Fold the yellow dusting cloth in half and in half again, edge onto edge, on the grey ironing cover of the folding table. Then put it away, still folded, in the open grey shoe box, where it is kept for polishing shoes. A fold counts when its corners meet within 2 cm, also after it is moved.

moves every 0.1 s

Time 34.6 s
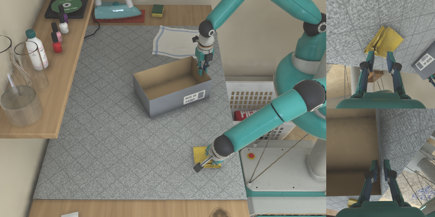C548 R545767549500600500591500542009e599667573 L545774433498591541438466571031e604680422

L506494509490475488500
L507496510490474490500
L508497511490474491500
L508498512491473493500
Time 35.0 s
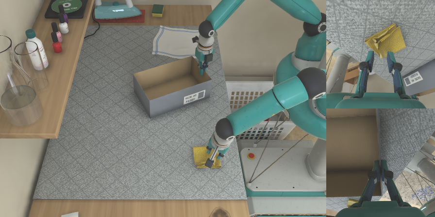C548 R545768549500600500591500542002e599667573 L548773438498597526412486546031e605673427

L508499512492472495500
L509502513493472496500
L509504513494472497500
L507507510495476498500
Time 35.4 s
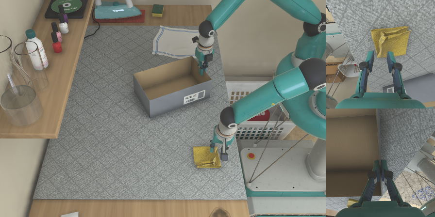C548 R545768549500600500591500542002e599667573 L552775443495599515401494508031e606667431

L504508507497481498500
L503505504499489499500
R500499500 L501501501
hold
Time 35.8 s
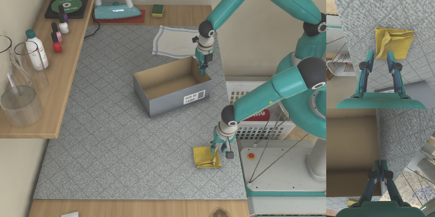C548 R545768549500600500591500542002e599667573 L552777444494599512400495495031e606667433

hold
R502499497 L496498500498507499483
R504499492 L492498500496515499500
R506499487 L490499500495520498500
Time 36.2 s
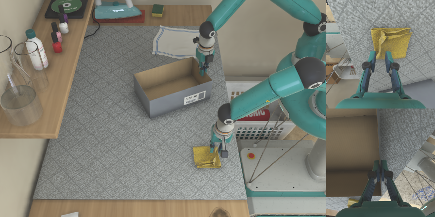C548 R546768547500600500591500541002e599667572 L550777444497600509401496510016e604668434

R508499482 L490499499494523497500
R510499479 L490499499494525496500
R511499478 L490500501494525496500
R510499479 L490502501494524495500
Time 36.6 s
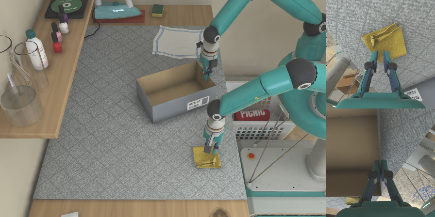C548 R549768540500600500591500541002e599665567 L546777444503600501408502540014e599673438

R509499481 L489502500494523494500
R507499485 L489503500495521495500
R505499490 L491503500496516496500
R503499495 L495502500498509498500
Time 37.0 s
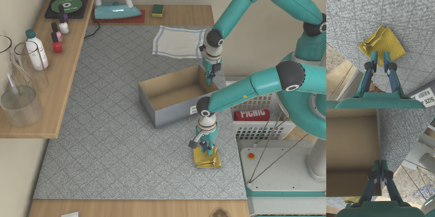C548 R552768533500600500591500541002e600665564 L541779445510599492426513566014e594679443

hold
hold
R501499500
L500500500
L500510500
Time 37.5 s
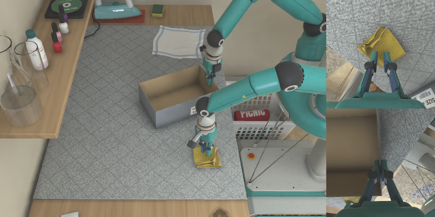C548 R552768533500600500591500542002e600665563 L541779444510599491427513567014e594680443

L501519500
L501519500
L500512500500500501510
L502506499501500502500
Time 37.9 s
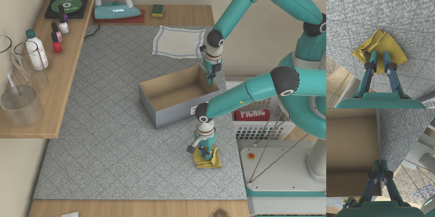C548 R552768533500600500591500542002e600665563 L541787444509599492427513567014e592684443

L505501497502500503523
L506498495503500503500
L506499495503500503528
L506500495502500502500
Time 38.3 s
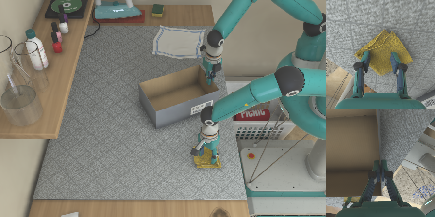C548 R552768533500600500591500542002e600665563 L543787442505600495426507567050e594682440

L506500495501500502514
L507501495
L507501495501500501500
L504500497
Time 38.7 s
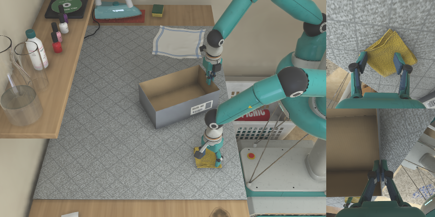C548 R552768533500600500591500542002e600665563 L545788441503600497426505567062e595680437

hold
hold
R500499500500500500528 L500492500
R500498500 L501486500500499500490
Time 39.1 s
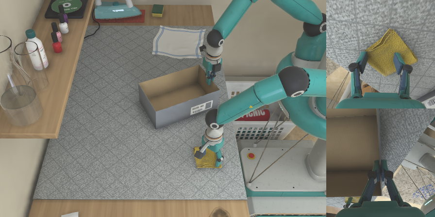C548 R552768533500600500591500542004e600665563 L546787440503600497426505567062e596680437

R501492500 L502482500501493502490
R501485500 L503482501503487503484
R501476500 L504485502504481503500
R502470502 L505488502504477503492
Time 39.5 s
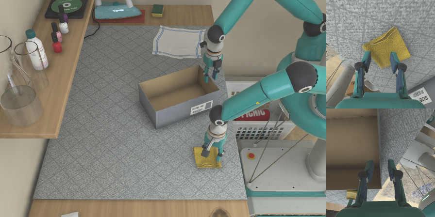C548 R552761533500600500591500542034e602662564 L547780441500600501413499550044e600674436

R510467510500499501500 L506491503505475503500
R520466520500498501540 L507493503506475502491
R529467530500498501540 L508493504506476501500
R534470537500499499540 L508494505505476501500
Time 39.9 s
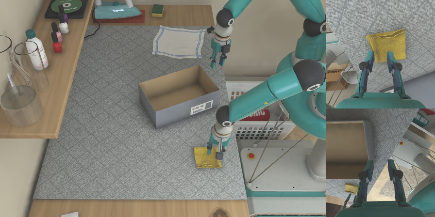C548 R561747542498600500590502544036e613651571 L549778442496600508401494515031e603670434

R536474540500500499540 L509495507505479500500
R537476541501500499540 L509496506504484499500
R538478541501500499540 L506497504502491499500
R537480540500501500531 L503499502501497500500
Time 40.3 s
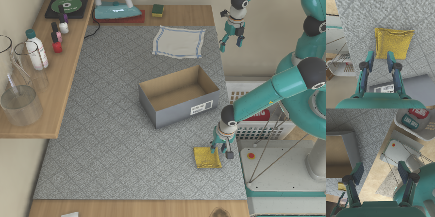C548 R577738559499600500590501544086e630641584 L552777444494599512400495495031e606667433

R530487533500502499500
R522493523
R511497512 L500499499
hold
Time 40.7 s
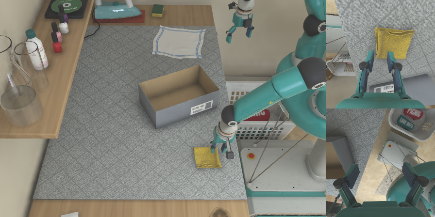C548 R585735567500600500591501542096e642638590 L552777444494599512400495495031e606667433

hold
hold
hold
L501516499
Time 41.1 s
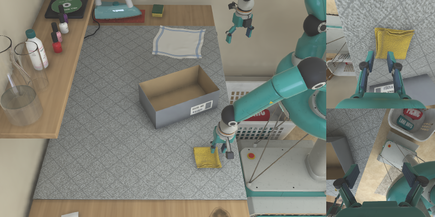C548 R585735567500600500591500542096e642638590 L552777444494599512400495495031e606667433

R501499500 L501531497
L501530497
L499518499500500500490
L499508500
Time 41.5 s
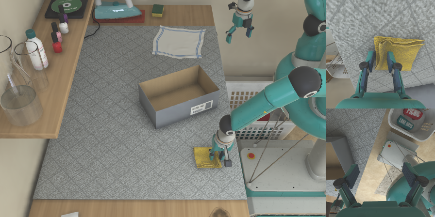C548 R585735567500600500591500542096e642638590 L552788443494599512400495495028e601675431

L497503500500500500480
L497504500
L497504501500500499494
L496504501500500500495
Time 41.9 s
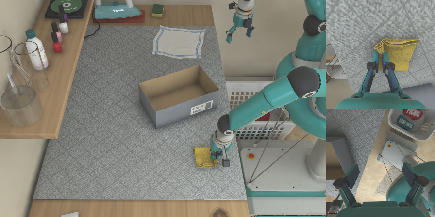C548 R585735567500600500591500542096e642638590 L550788443494599512400494495007e601676432

L496504500
hold
hold
hold
hold
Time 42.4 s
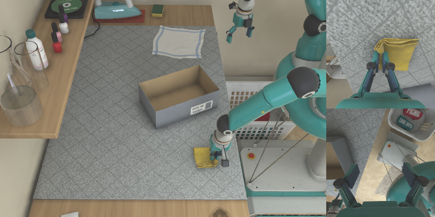C548 R585735567500600500591500542096e642638590 L550788443494599512400494495007e600676432

L498493500500501501500
L497481501500501502500
L498466502499502504500
L500455503499502506500
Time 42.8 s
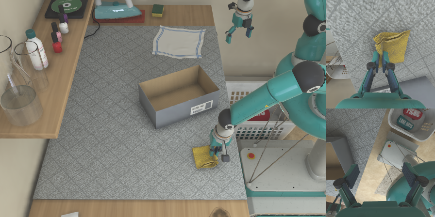C548 R585735567500600500591500542096e642638590 L549779444490599511401490497007e603671433

L500449504499501507500
L498449507498501507500
L495449512498500507500
L493451517499500506500
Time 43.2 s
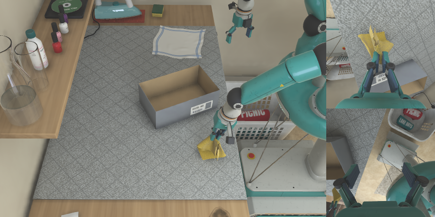C548 R585735567500600500591500542096e642638590 L547757448479597509402479498007e614657436

L489454522499499506500
R500499500 L485458527499499506500
L480464532499499505500
L477469535500499505500
